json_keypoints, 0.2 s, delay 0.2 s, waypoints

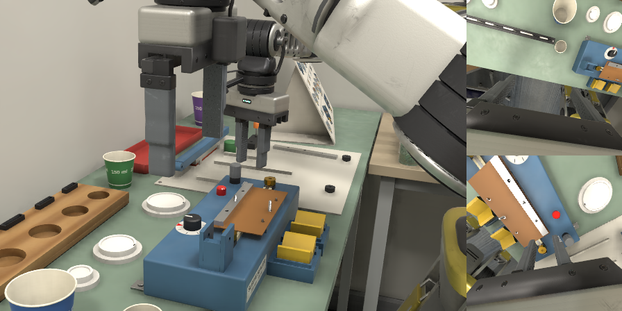R 364 -47 949, 1 0 -100, 95 -32 0, 32. L 302 394 1112, 0 0 -100, 0 -100 0, 110. Base. Camera 122 837 1261, 28 -90 -32, -95 -31 4
{"right": {"points": [363.0, -47.5, 1069.0, 338.9, -38.6, 948.9, 388.4, -55.5, 949.1]}, "left": {"points": [302.4, 393.8, 1232.1, 302.4, 328.6, 1112.3, 302.3, 458.6, 1112.0]}, "base": [0.0, 0.0, 0.000]}

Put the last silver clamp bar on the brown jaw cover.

{"right": {"points": [361.2, -117.5, 1068.0, 339.7, -102.4, 948.0, 382.7, -132.2, 948.0]}, "left": {"points": [302.2, 393.3, 1232.7, 302.2, 328.2, 1112.8, 302.1, 458.2, 1112.7]}, "base": [-0.2, 0.1, 0.000]}
